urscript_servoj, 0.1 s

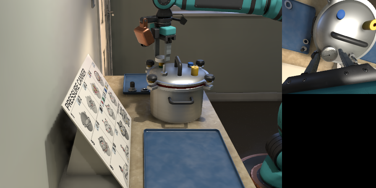R joints 6 -2 89 0 93 -32, 628 -56 1082, 0 0 -100, -44 90 0, 61. Camera 820 1115 1439, -9 -91 -40, -100 9 0
servoj([0.0970, -0.0388, 1.5605, -0.0025, 1.6194, -0.5501])
rq_move(114)

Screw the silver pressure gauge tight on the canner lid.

servoj([0.0969, -0.0388, 1.5608, -0.0021, 1.6203, -0.5636])
